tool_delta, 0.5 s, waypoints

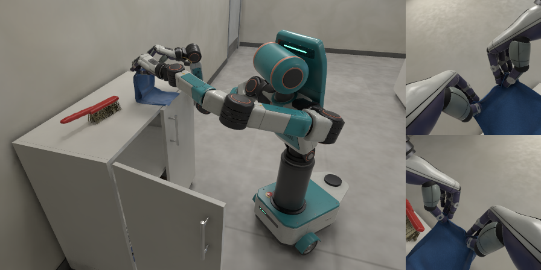R -257 395 1227, -79 60 -15, -59 -80 -11, 0, tips 15 39 122, 22 54 121, 4 51 120, -12 48 119, -28 50 106. L -282 394 1146, -70 56 44, 47 83 -30, 0, tips 16 -37 123, 21 -52 119, 5 -51 120, -13 -55 120, -28 -57 108. Camera 1350, 0 54 84, 100 0 0

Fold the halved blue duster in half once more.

R486511533496487509501t500501500i500499501m500499499l500501500 L489489534504502502500t501497499i500503499m500501500l500499500
